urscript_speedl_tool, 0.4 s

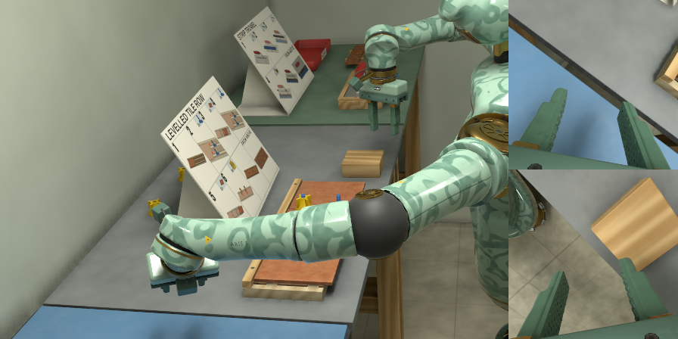R 253 672 1827, 0 100 0, -72 0 69, 50. L -192 682 1184, -14 72 68, 98 0 21, 50. Base. Camera 799, -4 38 92, 99 10 0

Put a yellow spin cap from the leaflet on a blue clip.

speedl(in_tool([0.000, 0.000, 0.000, 0.00, 0.00, 0.00]), a=5) # right
rq_move(139) # right
speedl(in_tool([0.000, 0.000, 0.000, 0.00, 0.00, 0.00]), a=5) # left
rq_move(139) # left
set_base([0.115, 0.081, -0.452])
